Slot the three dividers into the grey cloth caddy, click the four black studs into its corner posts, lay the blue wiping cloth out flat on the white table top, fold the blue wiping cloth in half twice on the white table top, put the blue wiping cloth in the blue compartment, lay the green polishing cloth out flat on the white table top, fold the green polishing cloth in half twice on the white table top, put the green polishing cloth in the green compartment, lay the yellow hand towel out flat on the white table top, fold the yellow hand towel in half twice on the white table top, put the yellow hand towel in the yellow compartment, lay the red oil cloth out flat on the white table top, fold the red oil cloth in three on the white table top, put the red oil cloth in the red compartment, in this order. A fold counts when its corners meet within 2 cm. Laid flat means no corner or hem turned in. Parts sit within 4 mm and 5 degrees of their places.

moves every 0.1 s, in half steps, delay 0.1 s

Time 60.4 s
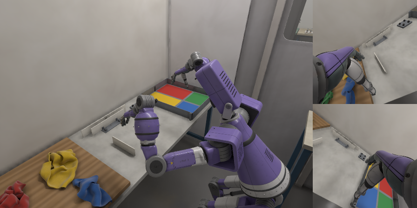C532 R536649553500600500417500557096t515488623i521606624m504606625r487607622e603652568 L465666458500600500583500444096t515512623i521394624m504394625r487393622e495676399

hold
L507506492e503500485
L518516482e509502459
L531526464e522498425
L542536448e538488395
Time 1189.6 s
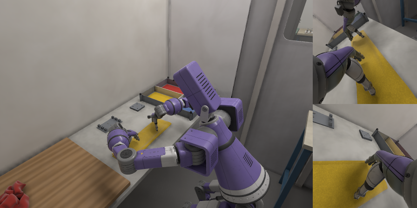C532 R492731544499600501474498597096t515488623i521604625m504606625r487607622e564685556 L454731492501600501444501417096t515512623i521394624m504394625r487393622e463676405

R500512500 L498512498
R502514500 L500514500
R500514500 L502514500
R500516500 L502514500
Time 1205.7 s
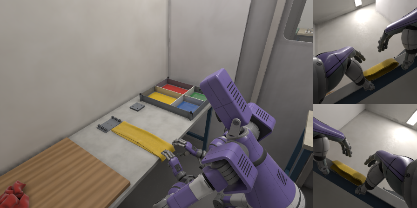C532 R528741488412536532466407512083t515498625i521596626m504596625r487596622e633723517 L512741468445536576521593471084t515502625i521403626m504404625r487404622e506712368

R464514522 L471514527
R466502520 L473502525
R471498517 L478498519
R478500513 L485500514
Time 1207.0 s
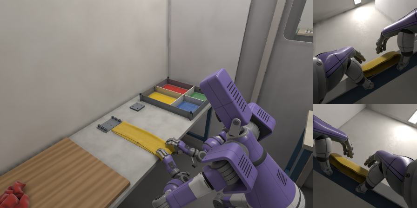C532 R517742493412537532465407512075t515503625i521592626m504593625r487592622e626724516 L503743475445536576521593471076t515498625i521408626m504407625r487408622e505712373

R509490496t500505500i500496500m500493500r500495500 L509490494t500496500i500504500m500506500r500505500e494492499
R511490493t500509500i500496500m500495500r500495500 L509490494t500493500i500504500m500505500r500505500
R511492493t500506500i500495500m500493500r500493500 L507492494t500495500i500507500m500507500r500507500
R511492493t500509500i500491500m500495500r500495500e503494505 L507492492t500491500i500510500r500505500
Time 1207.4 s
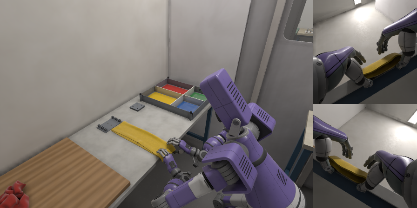C532 R519740492412537532465407512062t515509625i521585626m504586625r488586622e628723517 L505740474445536575521593471062t515491625i521414626m504414625r487414622e504711372

R511492493t500510500i500494500m500493500r500493500 L507492492t500490500i500511500m500507500r500507500
R507490496t500510500i500491500m500490500r500490500 L505490495t500490500i500510500m500510500r500510500
R508490498t500510500i500493500m500488500r500488500 L503488497t500490500i500506500m500512500r500512500
R505490497t500505500i500496500m500492500r500493500 L503488497t500497500i500506500m500511500r500507500
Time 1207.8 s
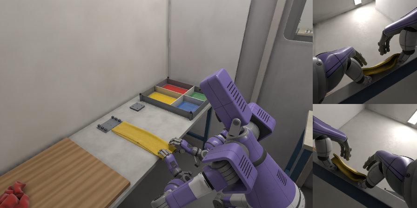C532 R521738491413537532465407512042t515519625i521575626m504576625r488576622e629722518 L506738473445536575521593471039t515480625i521427626m504424625r487424622e504710371

R503490497t500504499i500496499m500499499r500495500 L503492497t500496500i500505500m500505500r500505500
Rt500501500i500497500m500498500r500498500 Lt500498499i500502499m500500499r500506500
Rt500501500i500499500m500499500r500496500 Lt500491498i500505499m500501499r500507500
Rt500506499i500497500m500497500 Lt500498500i500501500m500501500r500502500
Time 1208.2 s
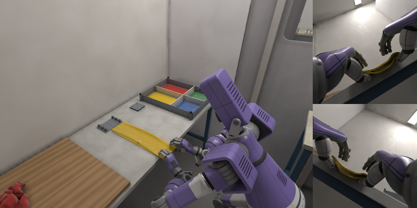C532 R522737491412537532465407512032t515524624i521570625m504571625r488569622e630722518 L506737472445536575521593471029t515475624i521432625m504431625r487433622e504710370

Rt500502500i500498500r500499500 Lt500494499i500504500m500503500r500503500
Rt500504500i500497500r500497500 Lt501490497i500506498m500504499r500503500
Rt501509498i500495499m500497499 Lt500502500i500499500m500501500r500497500
Rt500501500i500499500m500499500r500499500 Li500496501m500499501
